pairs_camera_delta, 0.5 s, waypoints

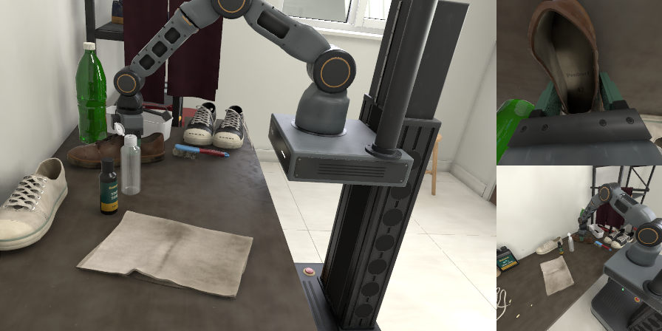R -335 -54 1128, -12 91 40, 45 41 -79, 62. Camera 498, 12 -90 -41

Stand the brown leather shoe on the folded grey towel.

position x=+17 y=-40 z=-18 rotation rx=+0.1 ry=+0.1 rz=+0.0 grip=-10
